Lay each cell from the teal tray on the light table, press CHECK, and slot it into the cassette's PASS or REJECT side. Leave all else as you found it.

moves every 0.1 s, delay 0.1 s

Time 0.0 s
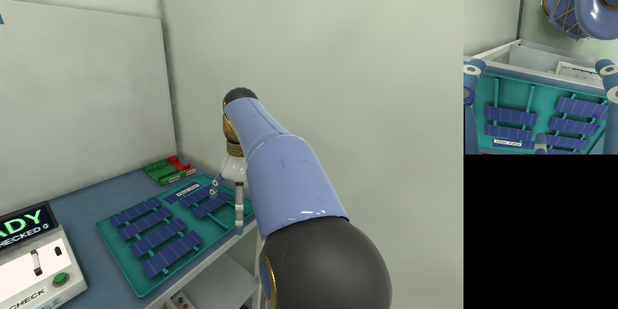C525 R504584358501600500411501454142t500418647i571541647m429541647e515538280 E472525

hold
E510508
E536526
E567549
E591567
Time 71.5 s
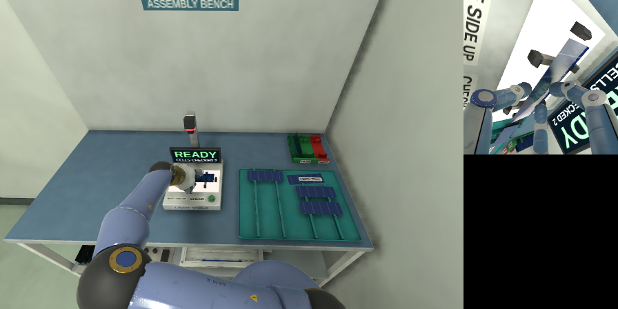C545 R461666380519581556503443582027t500478647i519511646m482511646e457583272 E500546

R505494484m499500500e502492485
R515491483499498502500e510476489
R526489483499496506500
R535489481500494509500
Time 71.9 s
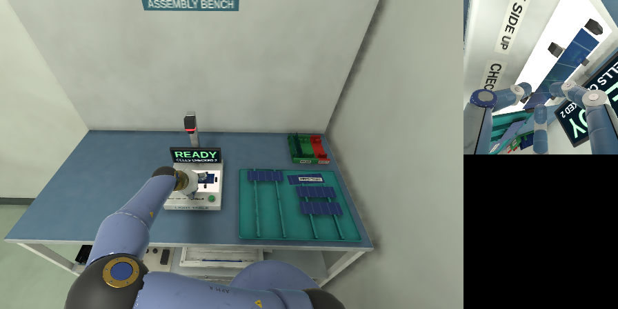C545 R465663374515581556502443582028t500478647i519511646m481511646e459578266 E500546

R538490479500493510500
R531497484500495507500
R519506492
R507513497
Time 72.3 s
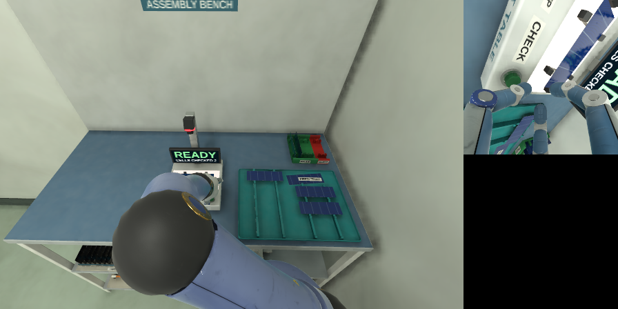C545 R478661366501582557502443582028t500478647i519511646m481511646e480551273 E500546

R502514499
R502510500
R501504500
R500493501t500497501
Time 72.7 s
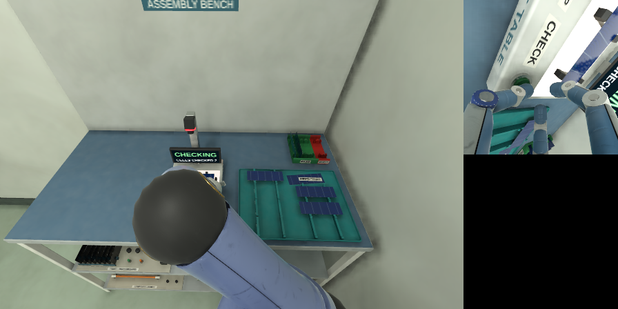C545 R480666366501582557502443582026t500481645i519511646m481511646e484550279 E500546

R496483502t500496502
R480483507t500496502
R464488512t500499500
R459496518
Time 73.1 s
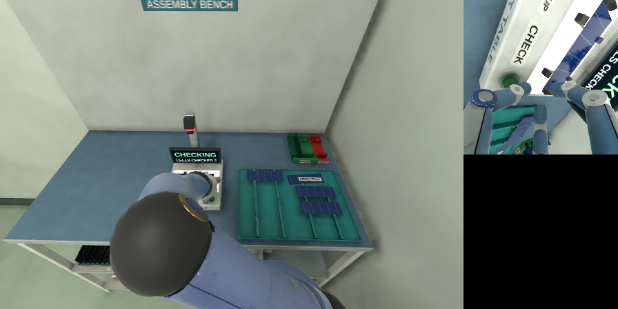C545 R474660368501582557502443582028t500477647i519511646m481511646e480552273 E500546

R465502521
R480503515500500500500t500501500
hold
R500499500
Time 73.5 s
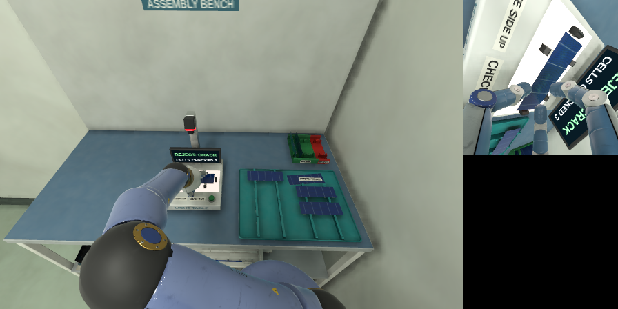C545 R462660374502583556502444583028t500478647i519511646m481511646e468564271 E500546

hold
R499501501500501499500t500497500i503501500m498502500
R496502503500504494500t500494500i505503500m495503500
R490503505501508489500
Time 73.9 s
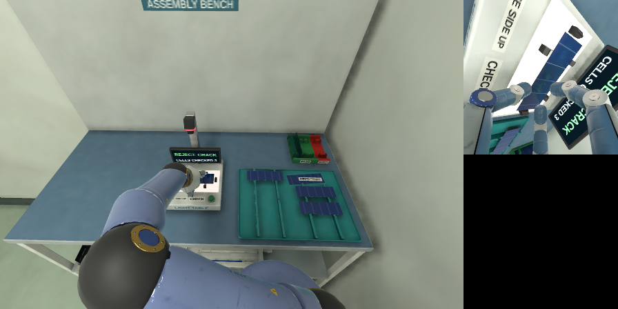C545 R462661375504583556503444583031t500477647i520512646m480511646e467565271 E500546

R485505506501511485500
R484507508500513482500
R486508508500512482500
R489508507500510485500
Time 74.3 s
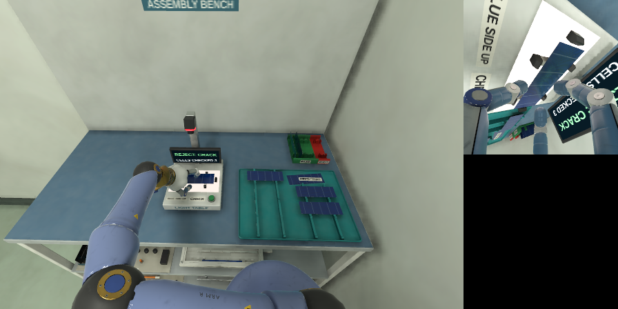C545 R457663378532579553503443582039t500472647i524514646m476514647e454589267 E500546

R494508506500506492500
R499508507500502497500
R501505507
R501502507
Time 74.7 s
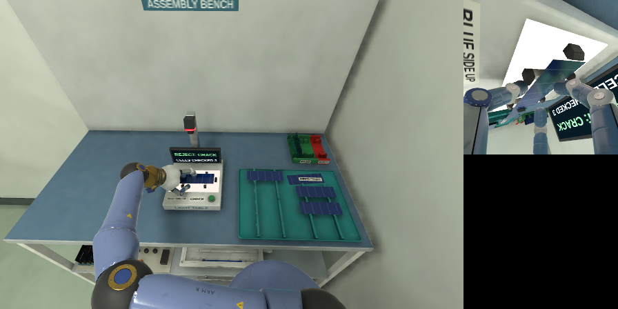C545 R455666380544574550503443582039t500473646i524514646m476514647e452603273 E500546

R500500508
R500498507t500498501e500505505
R501498505e500503503
hold
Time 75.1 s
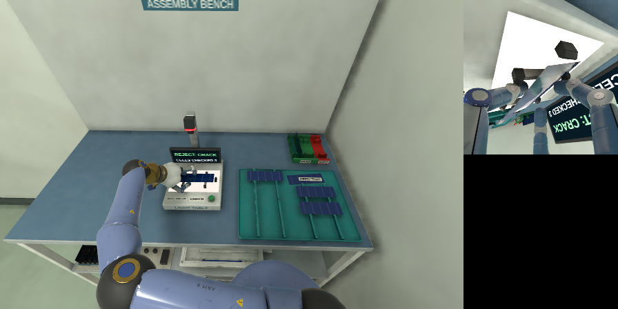C545 R455666383544575550503443582039t500473647i524514646m476514647e452604275 E500546

hold
hold
R499497500t500504500i498499500m502499500
R499494500t500506500i496498500m504498500
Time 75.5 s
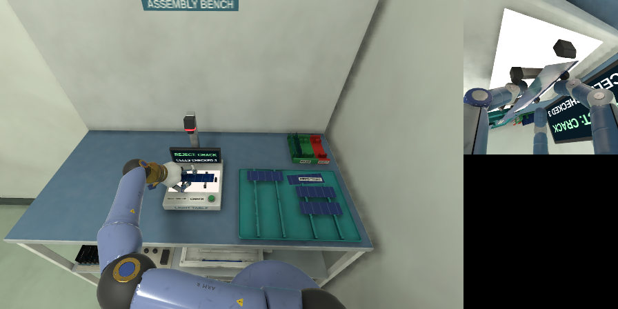C545 R456665383544575550503443582039t500472647i524514646m476514647e452604276 E500546

R500493501i496498500m504498500
R500494501t500506500i496497500m504498500
R501495501t500506500i496497500m504498500
R501495500t500506500i496497500m504498500
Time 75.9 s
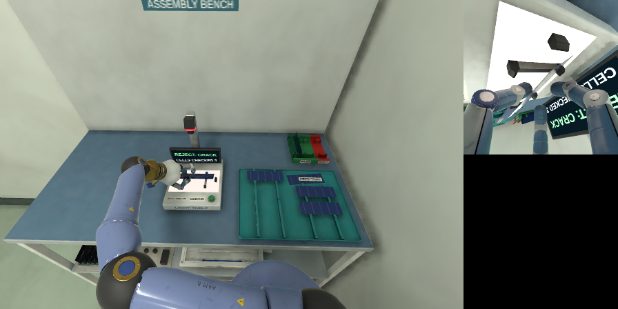C545 R455663384544575550503443582028t500480647i519511646m480511647e453603276 E500546

R500496500t500506500i496498500m504498500
R500496500t500506500i496498500m504498500
R501497500t500506500i496498500m504497500
R501497500t500506500i496498500m504497500
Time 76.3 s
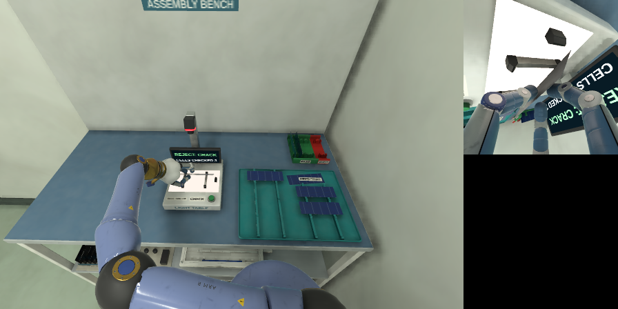C545 R455661384544575550503443582015t500488647i515509647m485509647e453602276 E500546

R500498500t500506500i496497500m504497500
Rt500506499i496497500m505498500
R500499500t500501499i495497500m505498500
Ri495497499m500500499
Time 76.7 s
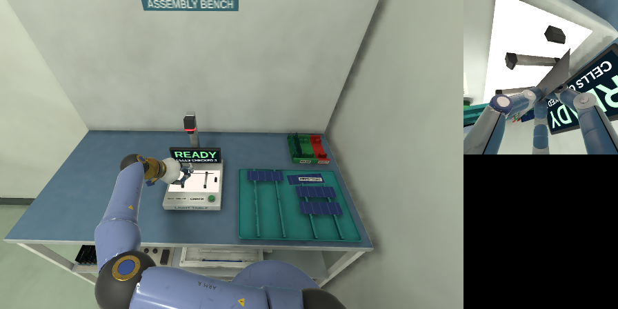C545 R455661384544575550503443582006t500493647i511507647m489507647e453601276 E500546

Ri494496499m499500499
R501498499t500505498i497498498m504497498
R502490496t500508496i495496496m509494496
R504482493500499500500
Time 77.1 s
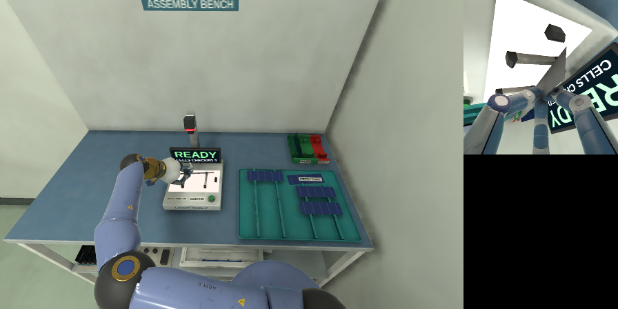C545 R456660383544575550503443582002t500492647i507505647m491506646e453601276 E500546

R514480494498496500500i496495497m505495498
R526481498497493500500t500506497m503495498
R541487504495489500500e510466495
R553492509494485499500
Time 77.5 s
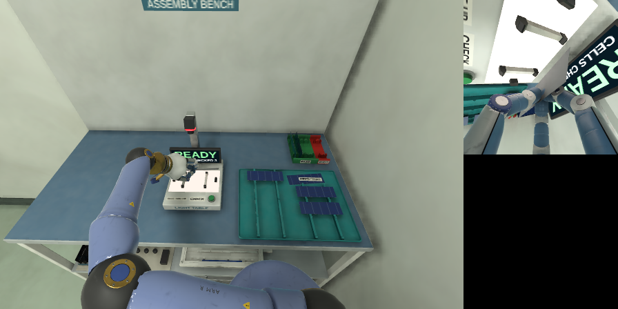C545 R464652382539576551496446584000t500493647i507505646m493505646e454592272 E500546

R561496512493482498500
R565497513493481497500i497494497
R565498513493481497500
R565497514493481497500
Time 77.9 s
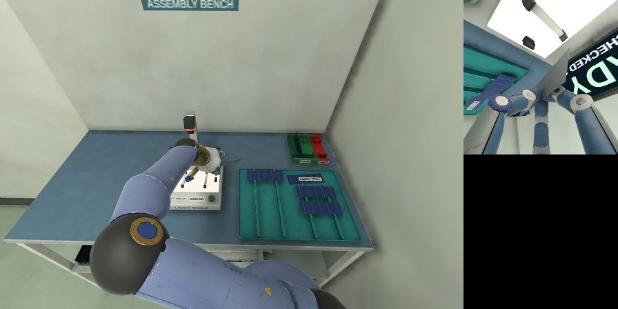C545 R490650387528581552472455585000t500493647i507505646m493505646e465571277 E500546

R566497516493481496500
R565496518493481496500
R565496520494481495500e564474537
R565496521495481495500i498494498m503494497e563483534
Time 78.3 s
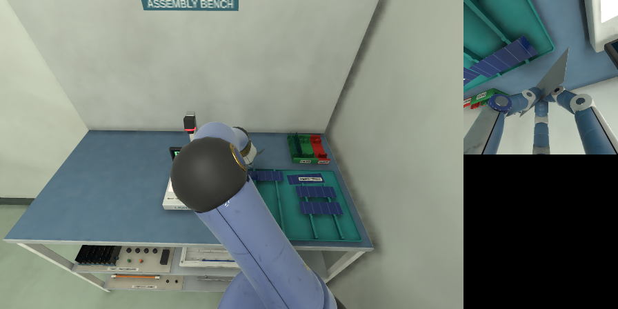C545 R518649393518585550447466577000t500493647i507505646m493505646e490551294 E500546

R564498522495481495500e561491531
R562499523495481494500e557498529
R561500523495482494500e553504527
R562501523496482494500e551508525
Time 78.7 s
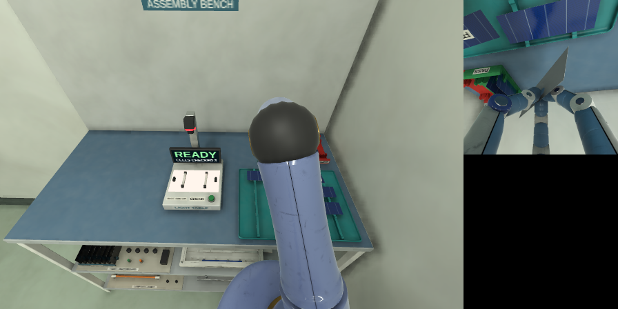C545 R544649403512587548424477561000t500492647i507504646m493504646e516547307 E500546

R563503524497482494500e549513524
R563503525498482494500e547518524
R562503527499482494500
R561502528499482493500i498495498m502494498
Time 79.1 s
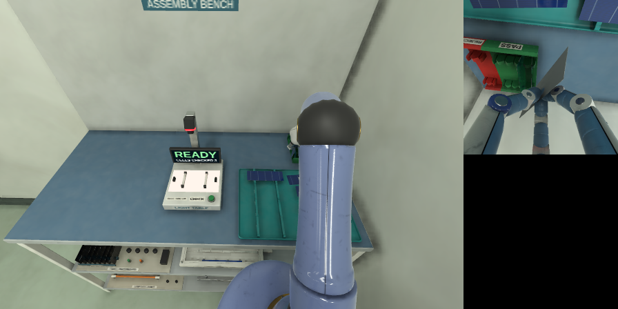C545 R571650413507589546409487540000t500492647i507504646m493504646e537553318 E500546

R560502528500483493500
R558503526500483494500
R550502522501486494500
R539502519501489495500
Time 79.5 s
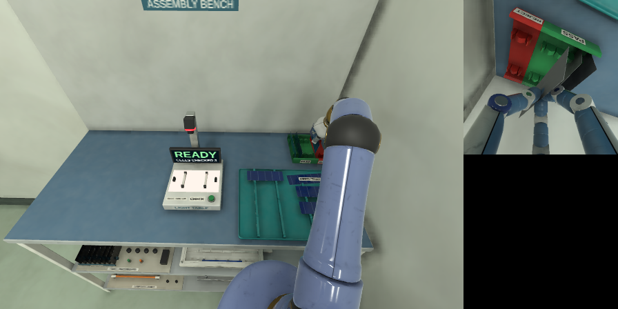C545 R596650424504589545401496515000t500492647i507504646m493504646e556566326 E500546

R523506513501493497500
R513510508501496498500
R505507504
hold
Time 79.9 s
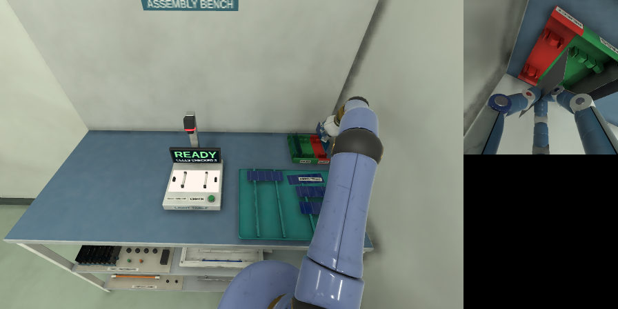C545 R606653429503589546400501506000t500492647i507504646m493504646e565578330 E500546

hold
hold
hold
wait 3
R499500499t501508497i497495498m501495498
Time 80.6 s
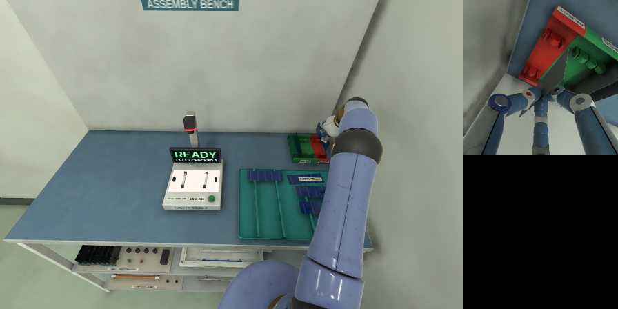C545 R606653429503588547400501506000t500492647i507504646m493504646e565578330 E500546

hold
R500500500
hold
R500505500501501499500
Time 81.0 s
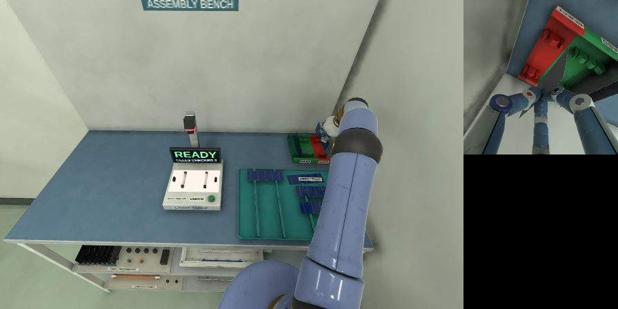C545 R606653429503588547400501506000t500492648i507504646m493504646e565578330 E500546

R500515499502502497500
R500521498502502496500
R501520499502502497500
R500516499
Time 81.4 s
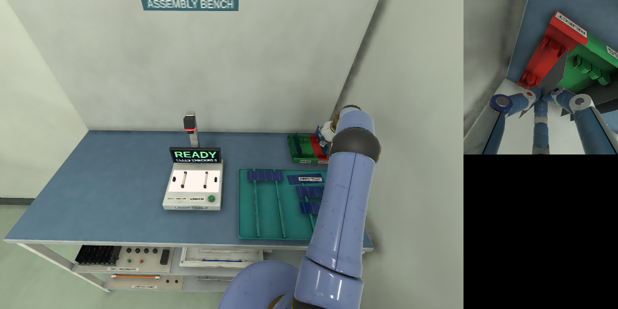C545 R606660429508587549400505508000t500492648i507504646m493504646e564578331 E500546

R500513500e499506503
R500510499e499504503
R500507497
R500504496
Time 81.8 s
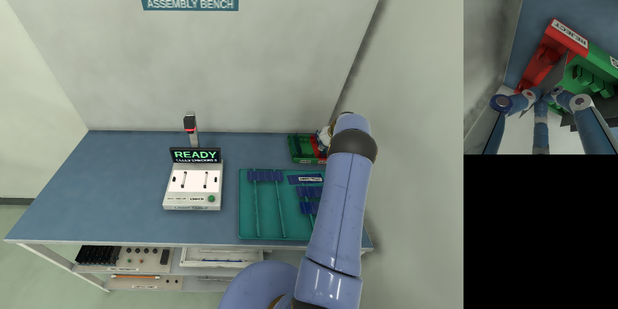C545 R606665428509587549401505509000t500492648i507504646m493504646e564580331 E500546

R500504498499500500500
R500505501497500501500t501508495
R500506503496500501500
R500506503496500500500
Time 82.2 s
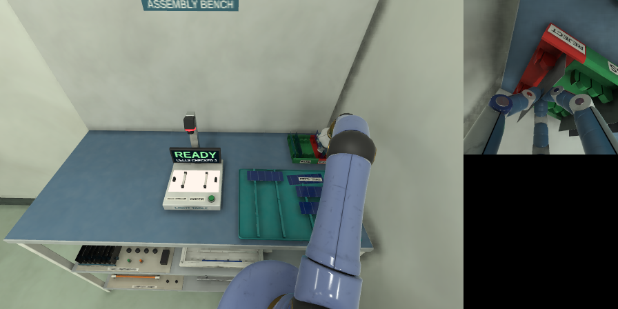C545 R606667428508588547400504509000t500492647i507504646m493504646e564581332 E500546

R499506503496500500500
R499504502497500500500
hold
hold
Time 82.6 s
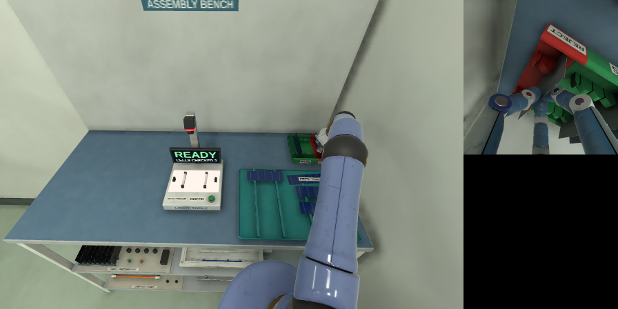C545 R606669429508590543400505509000t500492647i507504646m493504646e563586335 E500546

hold
Rt501506497i498497498m501496499
Rt500502499i499499499m500499499
Rt500499500i501500500m499500500
Rt500499500i501501500m499501500
Rt500498499i502501500m498501500
Rt500498499i503501500m497501500
R500500500t500494499i505502500m495502500
Rt500495500
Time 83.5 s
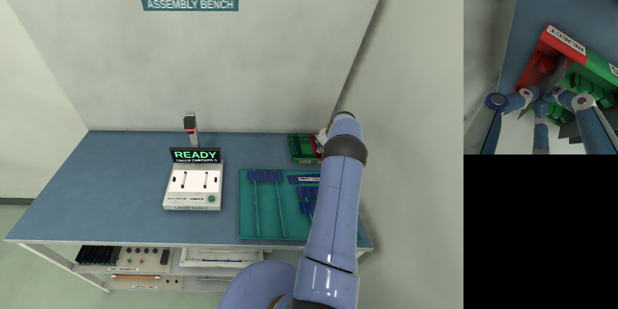C545 R606669429508590543400505509005t500489647i509505646m491506646e563586335 E500546

Rm498501501
hold
Rt500501500
R501500500t500501500
